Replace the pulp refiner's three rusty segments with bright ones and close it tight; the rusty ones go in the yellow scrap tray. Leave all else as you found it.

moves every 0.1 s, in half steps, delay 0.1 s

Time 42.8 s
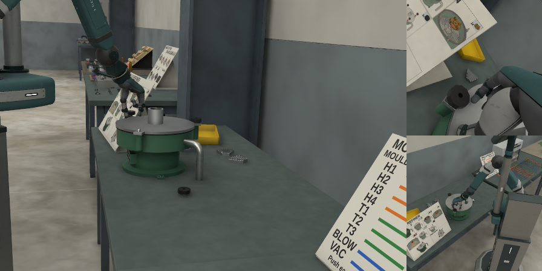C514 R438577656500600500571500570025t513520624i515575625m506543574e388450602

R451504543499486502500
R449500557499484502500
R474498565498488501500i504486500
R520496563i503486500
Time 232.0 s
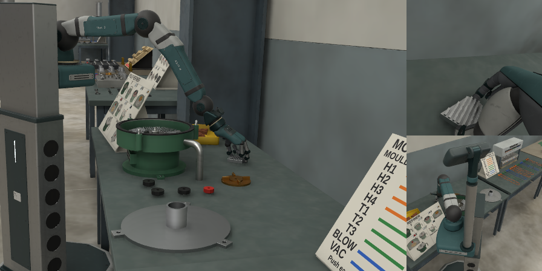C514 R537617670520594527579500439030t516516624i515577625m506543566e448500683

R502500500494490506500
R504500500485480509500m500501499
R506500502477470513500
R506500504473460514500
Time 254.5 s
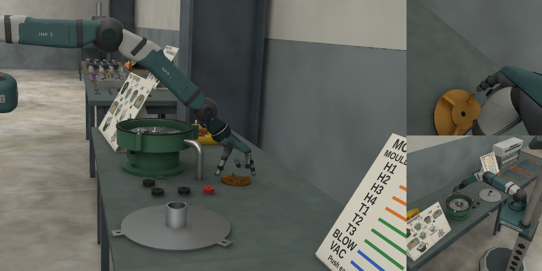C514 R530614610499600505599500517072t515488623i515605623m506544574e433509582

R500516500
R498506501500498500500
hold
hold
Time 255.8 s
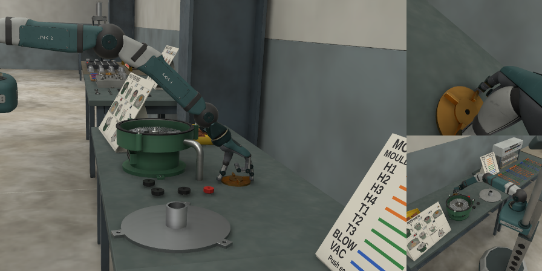C514 R531617610499600504599500517064t515492624i515598625m506543574e434513582

Rt502550498i504449494m500500497
Rt502550497i504449493m500500497
Rm500500497
R498500501m500500497
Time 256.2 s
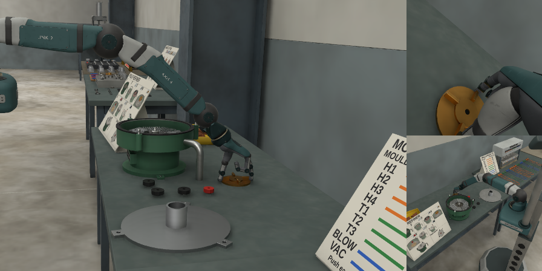C514 R531617610499600504599500517059t515496625i516597625m506544570e434513582

Rt502548497m500500497
Ri502450494m500500497
R501498502t502546498m500500497
R501494502
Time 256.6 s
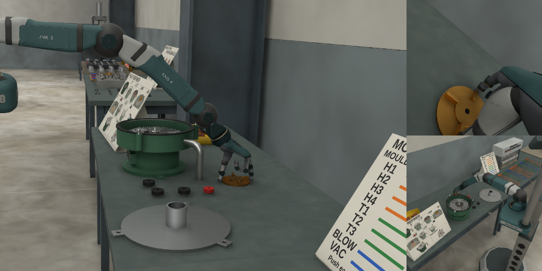C514 R531617610499600504599500517059t515497625i517597625m506544566e434512582

R501486502t502545498i502451495m500501498
R498474501
R500468500
R500468500
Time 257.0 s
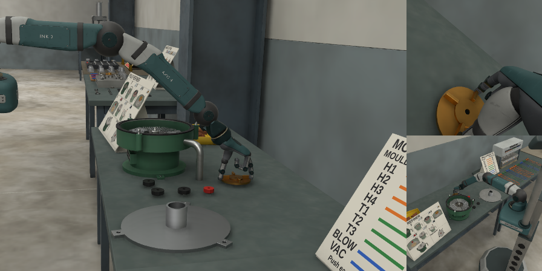C514 R531615610499600504599500517059t515497625i515597625m506545563e434510583

R502476499
R500486500
R500494500
hold
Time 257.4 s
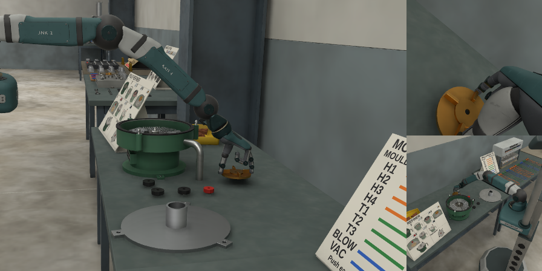C514 R531610610499600504599500517059t515497625i515597625m506545563e433507582

hold
hold
R499484498
R499470498
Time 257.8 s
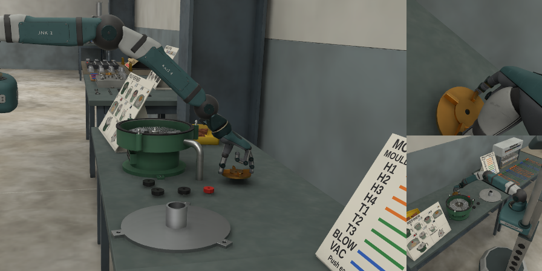C514 R531610610499600504599500517059t515497625i515597625m506545563e433507582

R497450499
R494436502
R490418506
R483406511500498500500
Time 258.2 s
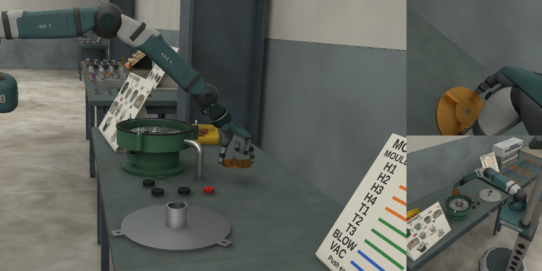C514 R530600610499600504599500517059t515497625i515597625m506545563e432499582

R468404517500496500500
R451410523500496500500t502544498
R433424531501494502500
R419436534501492502500
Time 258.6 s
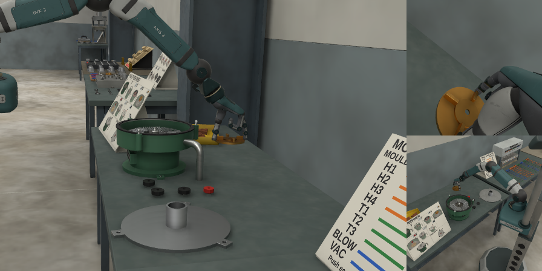C514 R523582614500600505598499520059t515497625i515597625m506545563e427481583

R411454537501492502500
R408466538501490502500
R406476541501490502500
R405478542501488502500
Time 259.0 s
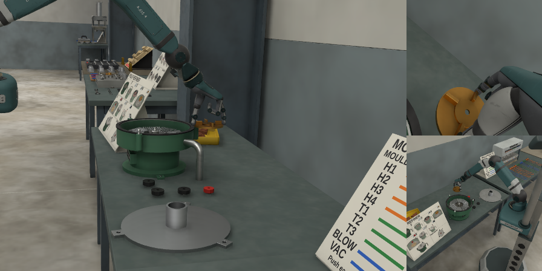C514 R504573621499600505597499526059t515497625i515597625m506545563e416464585

R404482544501488502500t502543499i503452495
R402484547501488502500
R402488547501486502500
R404488544501486502500
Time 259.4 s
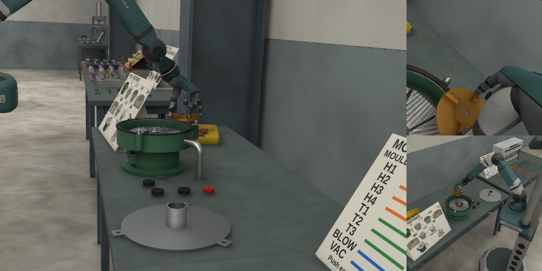C514 R485570629499600506594499534060t515496625i515597625m506545563e406454588

R406490545501486502500
R412496543501486502500
R430516534501488502500
R452536521501492502500
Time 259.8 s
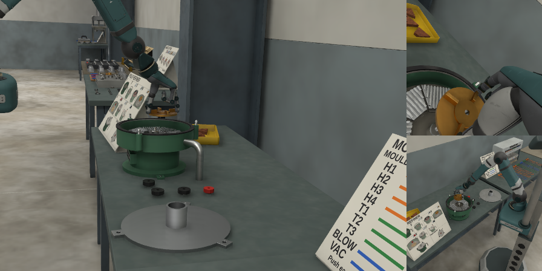C514 R466569638498600506590499544060t516496625i515597625m506545563e397448590

R475542512
R491532506
R497516503
hold
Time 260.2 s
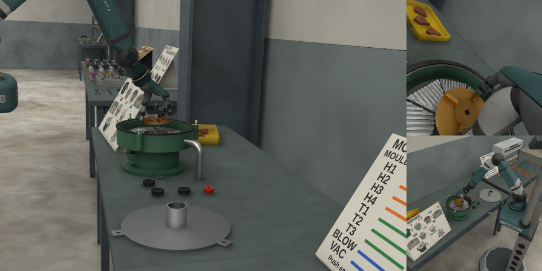C514 R462577640497600506589500546060t516496625i515597625m506545563e399450594

R500496500
hold
hold
Rt501543499
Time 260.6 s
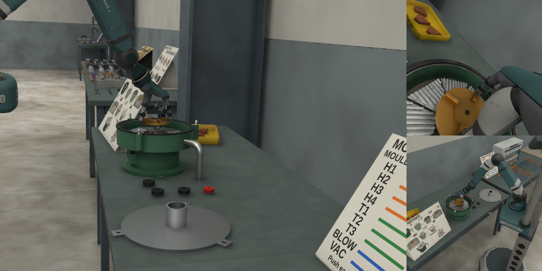C514 R462577640497600506589500546060t516496625i515597625m506545563e399451594

R499502496503504501500
R499508492506512504500
R500516489507514506500
R501522491507512506500
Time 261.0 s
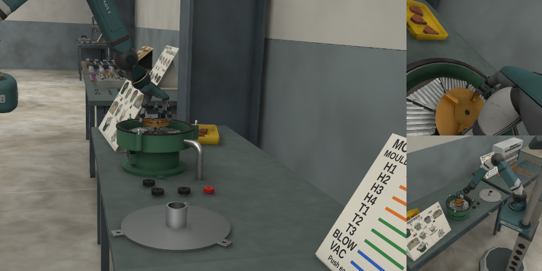C514 R462578639496599509591500541060t515496625i515597625m506545563e400451594

R500520496503508503500
R501510497
Rt500543499
R498500501
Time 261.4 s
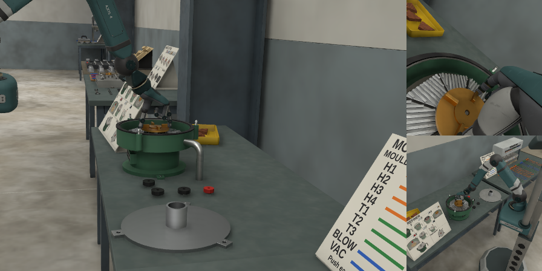C514 R462582638494599511593501537060t515496625i515597625m506545563e402454595

R496500501
R495500498
R495498493
R499498492500502500500
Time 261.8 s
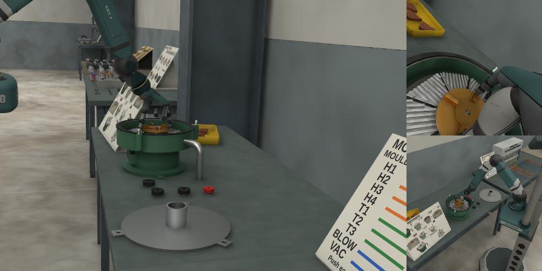C514 R462583638494599512593501537059t514497625i515597625m506545563e402454595

R500498494
R500498496
R502500499
R501500502
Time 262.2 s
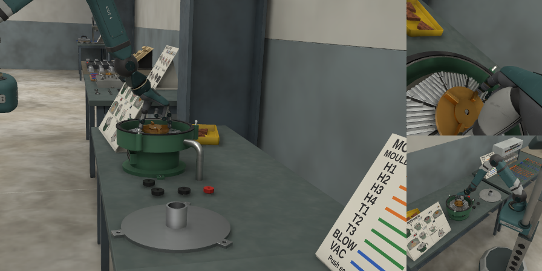C514 R462583638494599512593501536060t515496625i515597625m506545563e402454595

R499500503
R497502499
R497504497
hold
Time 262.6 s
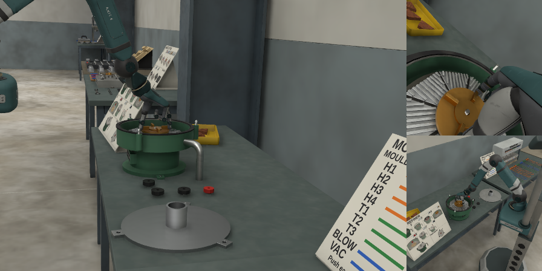C514 R462584638494599512593501537060t514496625i515597625m506545563e403455595

hold
hold
R497500497
R497506497t501532501i503463499
Rt500511502i501487502
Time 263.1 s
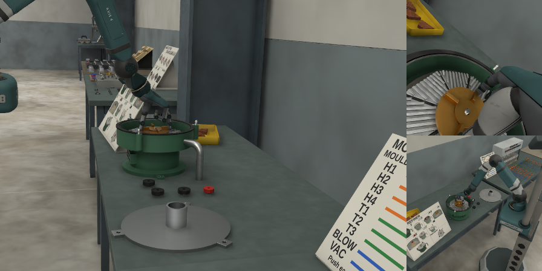C514 R462584638494599512593501536059t515497625i515597625m506545563e403455595

Rt500499500i500501500
Rt500498500i499503500
hold
Rt499500500
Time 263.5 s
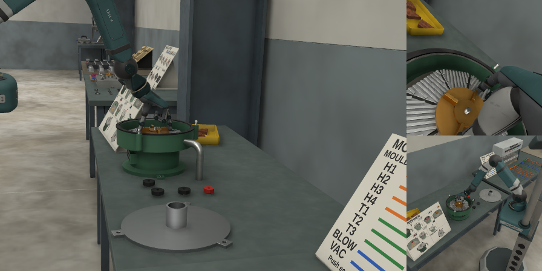C514 R462585638494599512593501536064t515494625i516601625m506545563e403455595

hold
Ri499497501
hold
Ri499496501
hold
